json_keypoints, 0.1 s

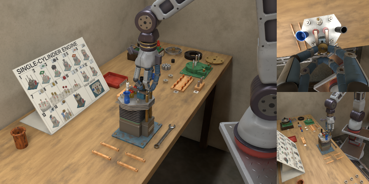R 669 -159 234, 0 0 -100, -65 -76 0, 21, tips 17 -18 146, 18 19 146, -18 5 146, -18 -5 146. Base. Camera 755 752 761, -5 -85 -52, -100 6 0
{"arm": {"points": [669.7, -159.3, 353.7, 682.6, -143.6, 233.7, 656.3, -174.7, 233.7], "thumb": [17.4, -18.0, 145.8], "index": [18.4, 18.7, 146.1], "middle": [-18.4, 5.0, 146.0], "ring": [-18.4, -4.7, 146.0]}, "base": [0.0, 0.0, 0.000]}

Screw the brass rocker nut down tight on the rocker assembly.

{"arm": {"points": [672.2, -157.8, 353.7, 681.3, -149.0, 233.7, 662.7, -166.2, 233.7], "thumb": [18.4, 2.2, 136.8], "index": [16.4, -13.1, 130.1], "middle": [-18.4, -25.9, 126.0], "ring": [-18.4, 26.2, 126.0]}}
